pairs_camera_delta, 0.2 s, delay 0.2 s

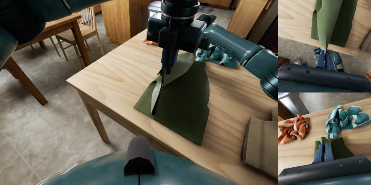R 281 -227 676, 28 5 96, 87 41 -28, 7. L 75 -66 358, 0 67 74, 85 39 -35, 4. Base. Head 0 48. Camera 1261, 0 -67 -74

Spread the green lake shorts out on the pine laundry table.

R: position x=-23 y=-33 z=+1 rotation rx=+4.5 ry=-2.7 rz=+6.5 grip=+1 | L: position x=-22 y=-20 z=+14 rotation rx=+0.0 ry=+0.0 rz=-0.1 grip=-3 | base forward=+0 left=+0 turn_left=+0.0 | head pan=+0.1 tilt=+0.0
